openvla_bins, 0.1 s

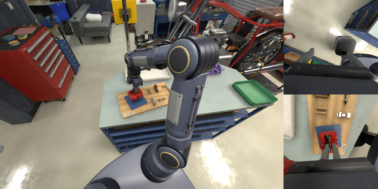R -40 -34 689, 0 62 78, 48 68 -55, 11. L -511 196 319, 0 63 78, 87 -39 32, 110. Base. Head -30 51. Camera 658, 0 -63 -78

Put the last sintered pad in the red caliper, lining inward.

134 123 129 128 138 140 26 128 128 128 128 128 128 255 128 128 128 128 128
